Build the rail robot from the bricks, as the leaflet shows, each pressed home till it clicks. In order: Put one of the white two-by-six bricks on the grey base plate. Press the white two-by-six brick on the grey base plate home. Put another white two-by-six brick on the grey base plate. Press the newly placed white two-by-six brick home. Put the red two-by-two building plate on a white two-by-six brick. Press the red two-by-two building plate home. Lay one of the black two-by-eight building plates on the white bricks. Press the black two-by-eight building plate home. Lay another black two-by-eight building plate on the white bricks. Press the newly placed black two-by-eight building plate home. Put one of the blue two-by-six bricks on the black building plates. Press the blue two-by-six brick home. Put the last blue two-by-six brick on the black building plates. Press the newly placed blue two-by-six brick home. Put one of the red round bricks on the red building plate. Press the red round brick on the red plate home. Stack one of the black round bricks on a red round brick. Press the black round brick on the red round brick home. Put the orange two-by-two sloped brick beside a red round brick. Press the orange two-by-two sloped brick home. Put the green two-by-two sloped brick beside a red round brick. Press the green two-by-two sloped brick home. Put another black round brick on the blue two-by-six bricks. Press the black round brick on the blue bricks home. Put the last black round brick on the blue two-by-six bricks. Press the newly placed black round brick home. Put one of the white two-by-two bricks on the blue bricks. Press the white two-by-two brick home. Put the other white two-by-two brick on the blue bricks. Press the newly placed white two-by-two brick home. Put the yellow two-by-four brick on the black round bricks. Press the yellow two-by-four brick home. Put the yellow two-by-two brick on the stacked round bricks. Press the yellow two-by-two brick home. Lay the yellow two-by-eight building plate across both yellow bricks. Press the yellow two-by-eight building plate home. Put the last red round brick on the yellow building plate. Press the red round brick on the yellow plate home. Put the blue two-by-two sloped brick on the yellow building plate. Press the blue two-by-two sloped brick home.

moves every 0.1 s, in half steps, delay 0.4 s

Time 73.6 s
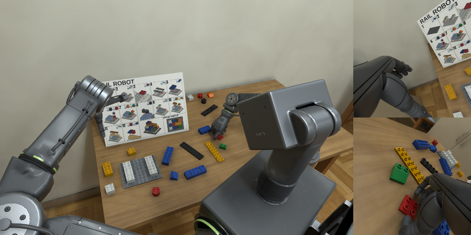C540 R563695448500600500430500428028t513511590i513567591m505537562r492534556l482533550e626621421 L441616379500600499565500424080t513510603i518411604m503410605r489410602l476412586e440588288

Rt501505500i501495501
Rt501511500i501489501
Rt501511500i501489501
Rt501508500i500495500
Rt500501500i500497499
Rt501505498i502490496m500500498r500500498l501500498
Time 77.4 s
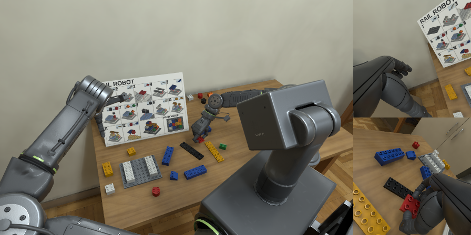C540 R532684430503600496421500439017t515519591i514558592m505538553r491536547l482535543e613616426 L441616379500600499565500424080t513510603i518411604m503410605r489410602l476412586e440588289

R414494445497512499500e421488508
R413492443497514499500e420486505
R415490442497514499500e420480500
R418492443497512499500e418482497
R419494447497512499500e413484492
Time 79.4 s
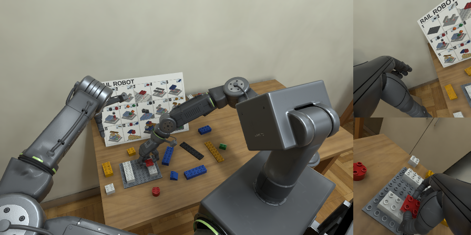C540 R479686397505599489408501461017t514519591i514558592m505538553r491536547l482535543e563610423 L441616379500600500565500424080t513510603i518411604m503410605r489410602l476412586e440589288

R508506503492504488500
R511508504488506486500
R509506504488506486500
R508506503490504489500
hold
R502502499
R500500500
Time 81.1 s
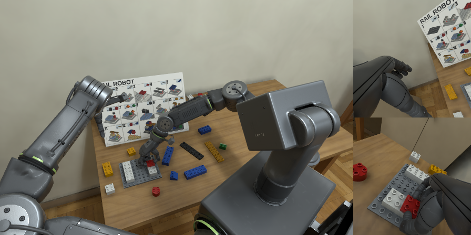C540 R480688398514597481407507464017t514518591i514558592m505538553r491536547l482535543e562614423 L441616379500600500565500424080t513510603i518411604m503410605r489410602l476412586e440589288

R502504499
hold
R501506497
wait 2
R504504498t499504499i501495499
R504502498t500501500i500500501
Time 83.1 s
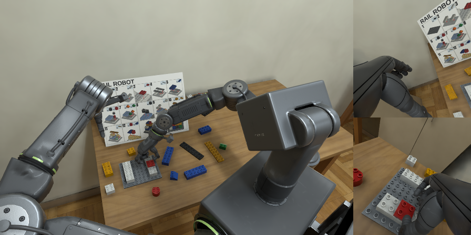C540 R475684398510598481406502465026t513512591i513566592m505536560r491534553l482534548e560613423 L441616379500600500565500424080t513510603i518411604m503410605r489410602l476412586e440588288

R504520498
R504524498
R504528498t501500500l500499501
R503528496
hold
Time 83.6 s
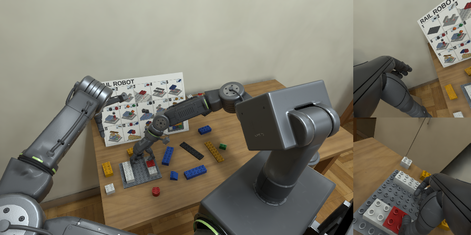C540 R472686398507598481406500466026t513512591i513566592m505536562r491534555l482534549e559615422 L441616379500600500565500424080t513510603i518411604m503410605r489410602l476412586e440589288

R500514496
R500500496t500497501
R505482497
R516468501t500497501
R538464508e539472514
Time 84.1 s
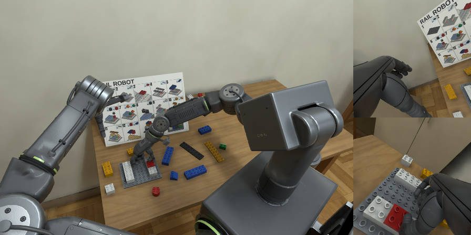C540 R473687398507598481406500466024t513515590i513566592m505536562r491534555l482533550e559616422 L442616379500600500565500424080t513510603i518411604m503410605r489410602l476412586e440589289

R556468517t500501500e549474518
R562480520e556484519
R557486520e553490516
R540492513
hold
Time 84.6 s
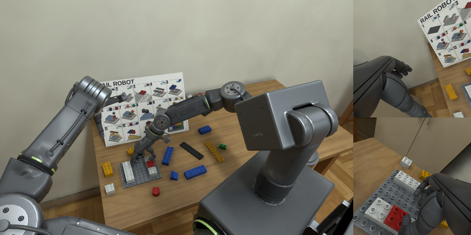C540 R476683399507598481406500466027t513511591i513566592m505536562r491534555l482533550e564612424 L441616379500600500565500424080t513510603i518411604m503410605r489410602l476412586e440589288

hold
hold
hold
hold
hold
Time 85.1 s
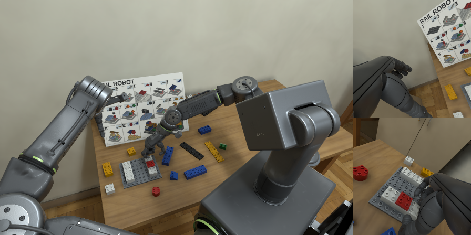C540 R484680402507598481406500466025t513513591i513566592m505536562r491534555l482533550e571610426 L441616379500600500565500424080t513510603i518411604m503410605r489410602l476412586e440589288

R502500499
R503500501
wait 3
R479504490
R456510484
R439514477
R438514475
R456512480
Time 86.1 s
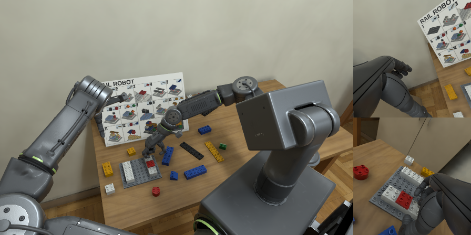C540 R484681402507598481406500466025t513513591i513566592m505536562r491534555l482533550e571611426 L441616379500600500565500424080t513510603i518411604m503410605r489410602l476412586e440589288

R476508488
R493508495
R502512499e492506497
R503520501
R503526501
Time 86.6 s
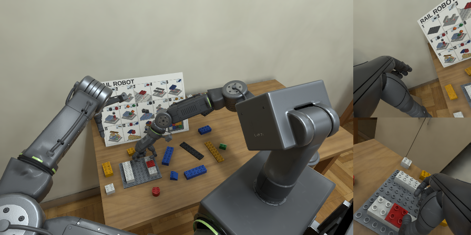C540 R473683398507598481406500465025t513513591i513566592m505536562r491534555l482533550e560614423 L441616379500600500565500424080t513510603i518411604m503410605r489410602l476412586e440589288

R502530499
R502528499
R503528496
R501524497
R503512496
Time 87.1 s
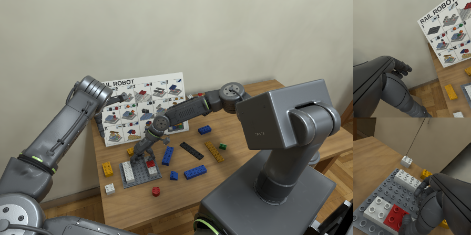C540 R473687398507598481406500466026t513513590i513566592m505536562r491534555l482533550e559616422 L441616379500600500565500424080t513510603i518411604m503410605r489410602l476412586e439588288

R504496498
R508478498
R514462502t498499501
R534460510e536472513
R555470515e547476517
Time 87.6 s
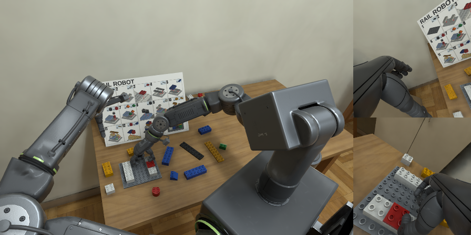C540 R473687399508598481406501466025t514513590i513566592m505536562r491534555l482533550e559616422 L441616379500600500565500424080t513510603i518411604m503410605r489410602l476412586e439588289

R563484518t500500499
R560492517
R541496511
hold
hold
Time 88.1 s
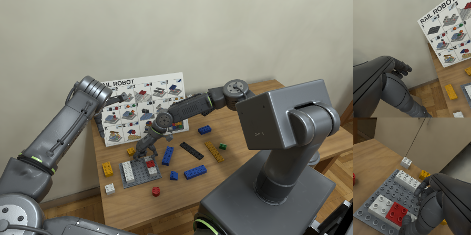C540 R478682400507598481406500466026t512512591i513566592m505536562r491534555l482533550e567611425 L441616379500600500565500424080t513510603i518411604m503410605r489410602l476412586e440589288

Rt501500501
R502498499
hold
R516496510500504500500
R538492526502510499500
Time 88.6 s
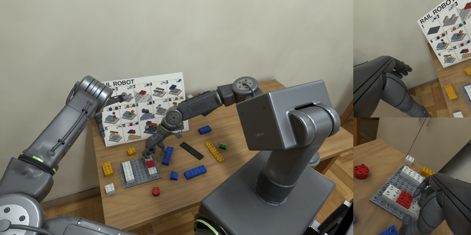C540 R485681402507598481406500466026t513512590i513566592m505536562r491534555l482533550e572611426 L441616379500600500565500424080t513510603i518411604m503410605r489410602l476412586e440589288

R569486548504520500500t499500500i500501500e572474511
R599480567505528502500e603462509
R620474578507534501500e631460503
R632472584507538501500e648488497
R632472584506538499500e653508488
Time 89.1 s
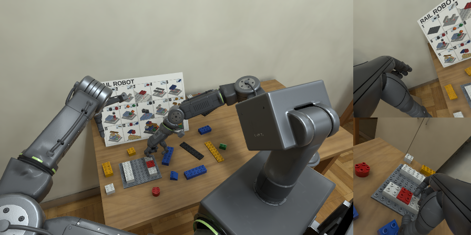C540 R489680406506598481404500470026t514512591i513566592m505536562r491534555l482533550e577609427 L441616379500600500565500424080t513510603i518411604m503410605r489410602l476412586e440589288

R628476586506538499500e648532479
R627478588508538498500t500499500e639534468
R629478592508540498500e633532458
R625480601508540498500e612524455
R617488611508540498500e587520459
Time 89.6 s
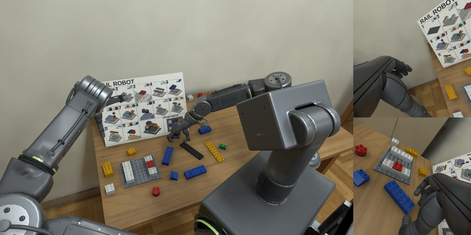C540 R515675424500599485400500496026t513512591i513566592m505536562r491534555l482533550e607606426 L441616379500600500565500424080t513510603i518411604m503410605r489410602l476412586e440589288

R601502624507540496500
R584514635507540496500
R566522644506540495500
R551528649508540494500
R542532649509538496500
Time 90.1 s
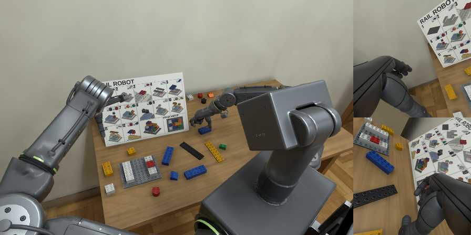C540 R539672446497600491403499525027t513511591i513566592m505536562r491534555l482533550e630612418 L441616379500600500565500424080t513510603i518411604m503410605r489410602l476412586e440589289

R539534648509538496500
R540534646509538496500e431506532
R538532647509538496500e419512534
R535530632509534496500
R528524609507528496500
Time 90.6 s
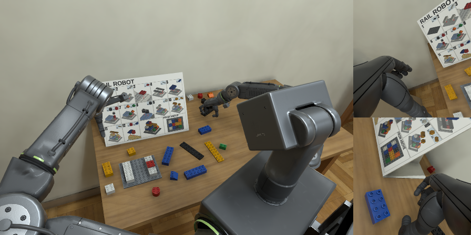C540 R550678477498600495414500550027t513511591i513566592m505536562r491534555l482533550e625614421 L441616379500600500565500424080t513510603i518411604m503410605r489410602l476412586e440589289

R519516573505520497500
R511508539
hold
hold
hold
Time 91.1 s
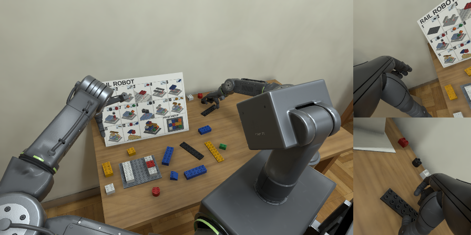C540 R557684502499600498427501568027t513511591i513566592m505536562r491534555l482533550e610618427 L441616379500600499565500424080t513510603i518411604m503410605r489410602l476412586e440588288

hold
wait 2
R498496496
hold
R498496496
hold
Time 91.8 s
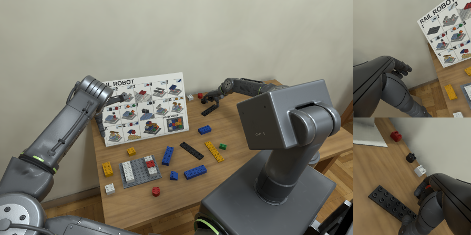C540 R557685505500600500428500570027t513511591i513566592m505536562r491534555l482533550e609619427 L441616379500600499565500424080t513510603i518411604m503410605r489410602l476412586e440588288

hold
R498510496
R498524496
R499538498
R499542498
R498542496
R498538496
R500528496
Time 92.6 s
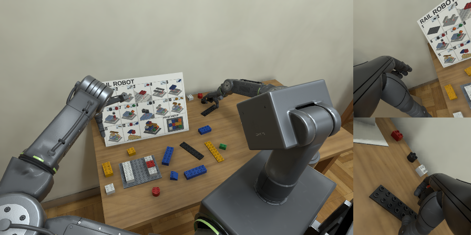C540 R557688505500600500428500570027t513511591i513566592m505536562r491534555l482533550e608621427 L441616379500600499565500424080t513510603i518411604m503410605r489410602l476412586e440588288

R500518496
hold
Ri500501500
hold
Rt501503500i500497500
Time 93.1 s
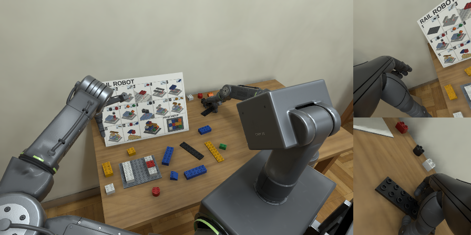C540 R557695505500600500428500570027t513512591i513566591m505536562r491534555l482533550e605625427 L441616379500600499565500424080t513510603i518411604m503410605r489410602l476412586e440588288

Rt502509500i501492501
Ri501494500
Rt501508498i501493498m500500499r500500499l501500499
Rt501513496i502487495m500500497r500500497l501500498
Rt501517494i503483493
Rm500500497l501500498
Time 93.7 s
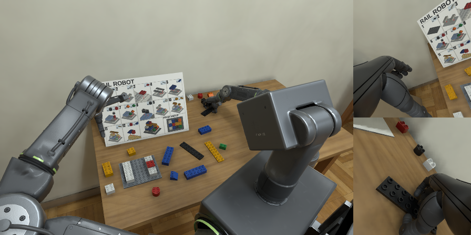C540 R556696504500600500428500570018t514518591i514562591m505536562r491534555l482533550e605625427 L441616379500600500565500424080t513510603i518411604m503410605r489410602l476412586e440588289

Rt502519493i503482493m500500497r500500498l501500498
R501500497i503481492r500500498
R500492496m500500497r500500498l500500498
R502484495t502519492r500500498l500500498
R503472496
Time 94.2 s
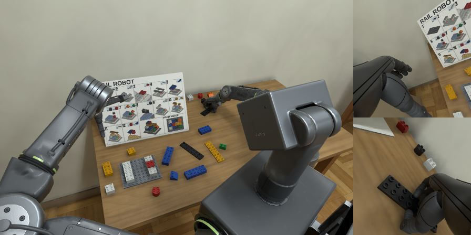C540 R557696504500600500428500570015t514521590i514560591m505536558r491534552l483533547e605625427 L441616379500600500565500424080t513510603i518411604m503410605r489410602l476412586e440588288

R505462497t502519491m500500498r500500498l500501498
R504456496e512472496
R504454494
R501458493m500501499r500501499l500501499
R500466496
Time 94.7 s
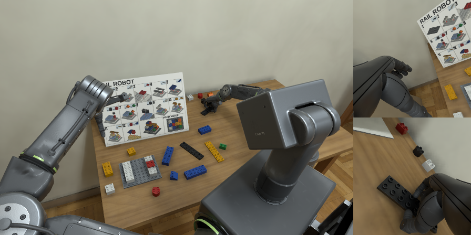C540 R557692504500600500428500570015t514520591i514560591m505536555r492534550l482533545e607623427 L441616379500600499565500424080t513510603i518411604m503410605r489410602l476412586e440588288

R500478496
hold
Rr500501499l500501499
hold
hold
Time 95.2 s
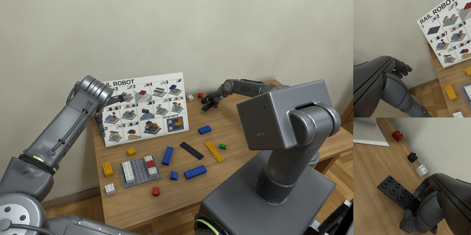C540 R557685504500600500428500570015t515521591i514560591m505537553r492535548l482534543e610618427 L441616379500600499565500424080t513510603i518411604m503410605r489410602l476412586e440589288

R499482494t500515492i503485493r500501499
R495464487t499513494i502487495
R486450464497500499500t499511495i502489496
R477446442496502497500t500510496i502490496
R469446421494502496500t501509496i502491496
R467448412493502495500t500508497i501491497e539474485
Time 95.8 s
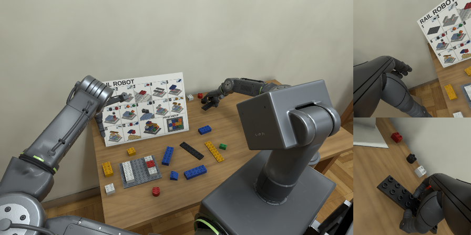C540 R557683503500600500428500570016t514520591i514560591m505537553r492536547l482535542e611617426 L441616379500600499565500424080t513510603i518411604m503410605r489410602l476412586e440589288

R468450409491500496500i501492497e540486482
R471450412491500496500t501508497
R472448413491500496500t501507497i501493498
R470448414493502495500
R466450410493502495500
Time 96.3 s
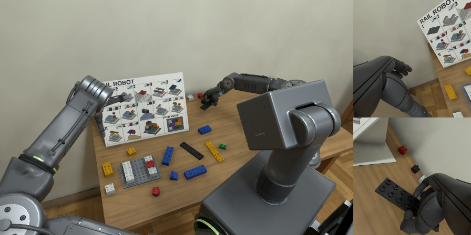C540 R551672489502600496429504570016t513520591i514560591m505537553r492536547l482535542e619610423 L441616379500600499565500424080t513510603i518411604m503410605r489410602l476412586e440589288

R460456408492502497500
R453464412492500497500
R444472416e479476506
R434484426496500500500
R425494430
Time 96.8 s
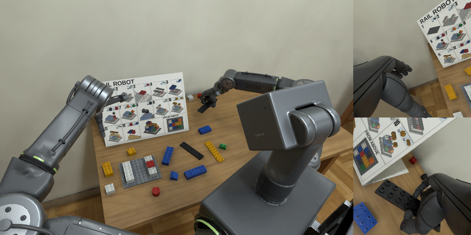C540 R545662471505600492430510571016t514520590i514560591m505537553r492536547l482535542e624607421 L441616379500600499565500424080t513510603i518411604m503410605r489410602l476412586e440589289

R418504436499502503500
R417510437500500504500
R416514439501500506500e433484518
R416516439501500506500
R416518439
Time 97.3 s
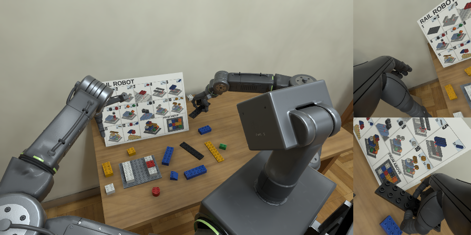C540 R531659455506599489430512571016t514520590i514560591m505537553r492536547l482535542e618603423 L441616379500600499565500424080t513510603i518411604m503410605r489410602l476412586e440588289

R413518439500502504500
R411520439503502505500
R412522441503502505500e410496507
R414520440503500505500e410496503
R417518441501500506500e410500498
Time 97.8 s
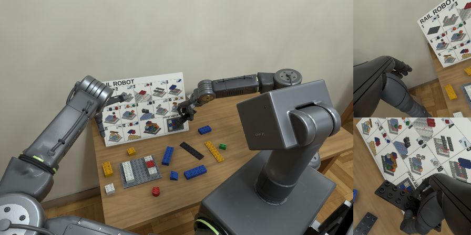C540 R513663443503599490431509571016t514520590i514560591m505537553r492536547l482535542e603600426 L441616379500600499565500424080t513510603i518411604m503410605r489410602l476412586e440588289

R418518440501500506500e412502495
R418518440501502506500
R418518439503502505500
R420518439503502505500
R424518442503500505500
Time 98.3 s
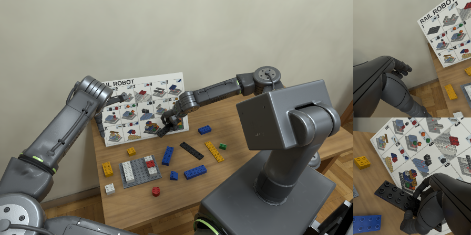C540 R495667431499600491431506572016t514520590i514560591m505537553r492536547l482535542e584600427 L441616379500600499565500424080t513510603i518411604m503410605r489410602l476412586e440589288

R429516448501500506500
R442514460e436512481
R455512469500502504500
R475506481
hold
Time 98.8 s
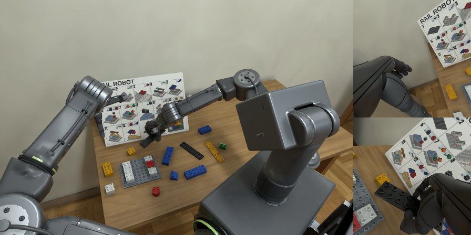C540 R478671419496600492431503573016t514520590i514560591m505537553r492536547l482535542e566603424 L441616379500600500565500424080t513510603i518411604m503410605r489410602l476412586e440589288

R498500496501500502500
hold
hold
hold
hold
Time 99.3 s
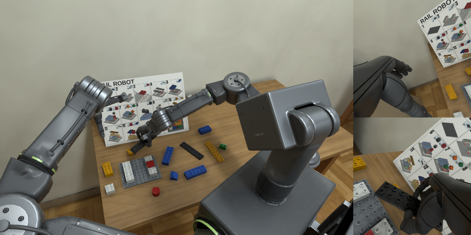C540 R472673415494600492432502573016t514520590i514560591m505537553r492536547l482535542e560604421 L441616379500600500565500424080t513510603i518411604m503410605r489410602l476412586e440588288

R504498500
hold
R505498502
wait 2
Rt501506498
hold
